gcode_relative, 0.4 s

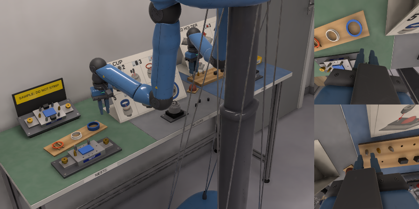R 404 -401 65, -1 0 -100, -18 -98 0, 24. L 417 278 117, 0 0 -100, -50 -87 0, 18. Base. Camera -748 1186 968, 59 -64 -50, -75 -65 -5

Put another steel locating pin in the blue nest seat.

T1 G91 G1 X0.1 Y0.0 Z-14.4 A-0.1 B-0.5 C0.0 S24.2
